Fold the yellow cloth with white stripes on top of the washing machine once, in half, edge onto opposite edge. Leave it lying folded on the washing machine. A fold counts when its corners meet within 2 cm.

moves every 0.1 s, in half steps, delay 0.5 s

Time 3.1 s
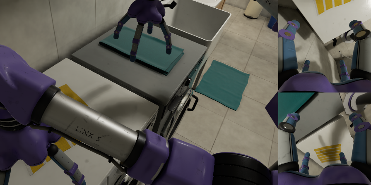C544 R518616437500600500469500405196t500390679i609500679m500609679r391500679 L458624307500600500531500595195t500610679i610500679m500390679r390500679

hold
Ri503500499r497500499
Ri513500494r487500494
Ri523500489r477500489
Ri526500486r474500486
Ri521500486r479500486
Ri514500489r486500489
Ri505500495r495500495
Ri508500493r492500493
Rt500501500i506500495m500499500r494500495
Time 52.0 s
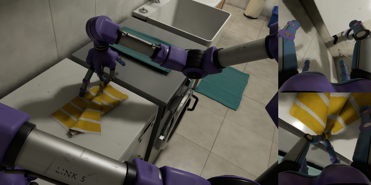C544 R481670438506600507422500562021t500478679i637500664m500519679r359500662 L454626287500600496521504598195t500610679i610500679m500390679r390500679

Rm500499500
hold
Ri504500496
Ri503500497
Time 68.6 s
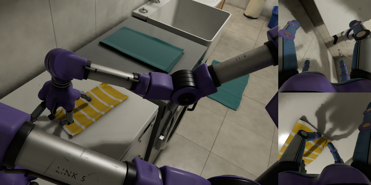C544 R444671381482598501429486569037t500472679i645500659m500528679r355500658 L454626287500600496521504598195t500610679i610500679m500390679r390500679

R469496528
R472498523
R475500522
R480504518
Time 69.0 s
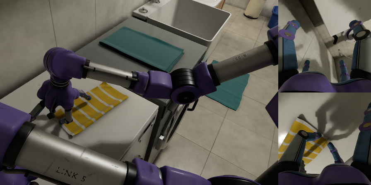C544 R441671384482598501429486569037t500472679i645500659m500528679r354500657 L454626287500600496521504598195t500610679i610500679m500390679r390500679

R485506514
R490510508
R496512502
R498508499
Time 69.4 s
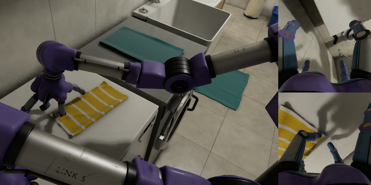C544 R436671389482598501429486569037t500472679i645500659m500528679r354500657 L454626287500600496521504598195t500610679i610500679m500390679r390500679

hold
hold
R503484502t500494500m500505500
R508462502t500479500m500517500
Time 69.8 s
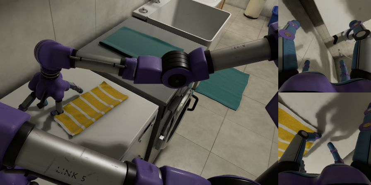C544 R433672391482598501429486569037t500472679i645500659m500528679r354500657 L454626287500600496521504598195t500610679i610500679m500390679r390500679

R513442505499500497500t500477499m500521499
R523434509t500485500
R536428514t500495500
R550428518500500496500m500503500
R557432522
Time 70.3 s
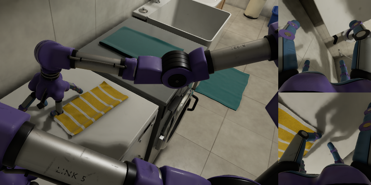C544 R433672391482598501429486569038t500471679i645500659m500529679r354500657 L454626287500600496521504598195t500610679i610500679m500390679r390500679

R560438524499500495500t500501500
R562446525
R560452524499500495500
R553460520
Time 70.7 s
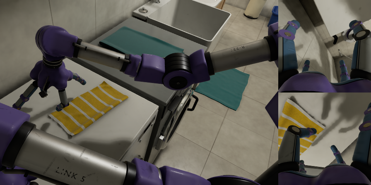C544 R439656394482598501429487569080t500450679i645500658m500549678r354500657 L454626287500600496521503598195t500610679i610500679m500390679r390500679

R544468516501500494500
R524484510
R507496504
hold
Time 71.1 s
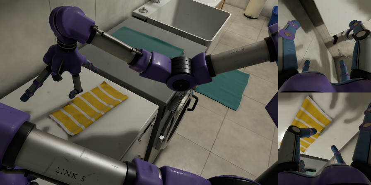C544 R452644398484599501429488569080t500450679i645500658m500550678r354500657 L454626287500600496521503598195t500610679i610500679m500390679r390500679

hold
hold
hold
hold
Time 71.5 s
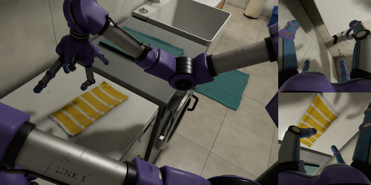C544 R459638401485599501428488569080t500451679i645500658m500550678r354500657 L454626287500600496521504598195t500610679i610500679m500390679r390500679

hold
hold
hold
hold
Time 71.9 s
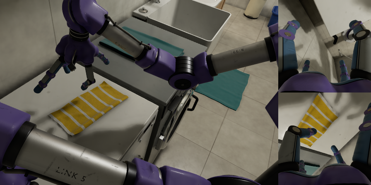C544 R459638401486599501428489569080t500451679i645500658m500550678r354500657 L454626287500600496521504598195t500610679i610500679m500390679r390500679

hold
hold
hold
hold
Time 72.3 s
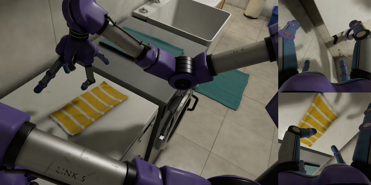C544 R459638401486599501428489569080t500451679i645500658m500550678r354500657 L454626287500600496521504598195t500610679i610500679m500390679r390500679

hold
hold
hold
hold
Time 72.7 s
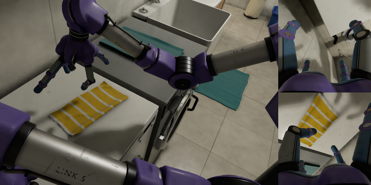C544 R459638401486599501428489569080t500451679i645500658m500550678r354500657 L454626287500600496521504598195t500610679i610500679m500390679r390500679

done
